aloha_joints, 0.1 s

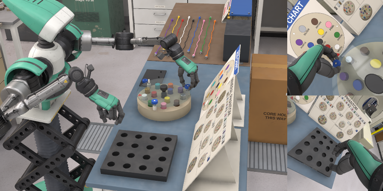R joints 103 92 -69 126 84 -80 33, 433 -342 181, 0 0 -100, 100 1 0, 31, tips 15 24 124, 23 70 125, 6 70 125, -10 40 66, -22 39 59. L joints 86 27 -62 73 61 -73 18, 669 95 95, 0 1 -100, -93 38 1, 20, tips 16 -30 124, 24 -64 125, 6 -64 125, -10 -40 59, -21 -40 54. Torso joints 231. Base. Camera 849 -1539 1039, -20 83 -52, 98 20 -5
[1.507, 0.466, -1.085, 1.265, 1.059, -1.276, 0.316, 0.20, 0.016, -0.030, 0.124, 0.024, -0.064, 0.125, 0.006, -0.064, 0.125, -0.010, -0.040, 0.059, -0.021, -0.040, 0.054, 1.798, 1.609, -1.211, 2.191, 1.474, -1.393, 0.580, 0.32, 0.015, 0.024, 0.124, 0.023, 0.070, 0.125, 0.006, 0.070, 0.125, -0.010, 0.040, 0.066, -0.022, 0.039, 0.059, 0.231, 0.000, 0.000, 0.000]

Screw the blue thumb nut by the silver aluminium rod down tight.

[1.506, 0.411, -0.994, 1.052, 1.367, -1.284, -0.364, 0.05, 0.017, -0.045, 0.120, 0.022, -0.056, 0.122, 0.006, -0.056, 0.122, -0.010, -0.041, 0.058, -0.021, -0.041, 0.052, 1.797, 1.610, -1.212, 2.191, 1.475, -1.393, 0.578, 0.31, 0.015, 0.024, 0.124, 0.023, 0.069, 0.125, 0.006, 0.070, 0.125, -0.010, 0.040, 0.066, -0.022, 0.039, 0.059, 0.231, 0.000, 0.000, 0.000]
